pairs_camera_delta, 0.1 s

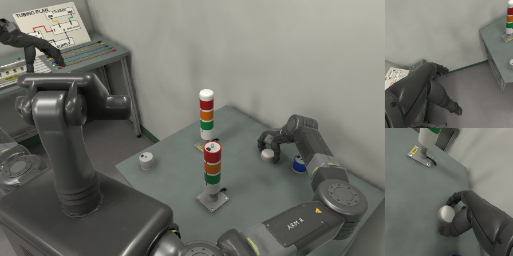R 285 97 1007, 5 79 62, -38 -56 74, 62, tips 15 8 125, 24 85 125, 7 85 125, -10 40 66, -21 39 60. L -471 -187 873, 5 78 62, -50 55 -66, 96, tips 15 12 123, 21 -106 124, 4 -106 125, -13 -107 122, -28 -104 102. Base. Camera 732, -5 -78 -62

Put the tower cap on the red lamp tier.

R: position x=+0 y=+0 z=+0 rotation rx=+0.1 ry=+0.0 rz=+0.0 grip=-20 thumb thumb_x=+0 thumb_y=+11 thumb_z=+0 index index_x=+0 index_y=-12 index_z=+0 middle middle_x=+0 middle_y=-12 middle_z=+0 ring ring_x=+0 ring_y=+0 ring_z=+0 little little_x=+0 little_y=+0 little_z=-1 | L: position x=+0 y=+0 z=+0 | base forward=+0 left=+0 turn_left=+0.0
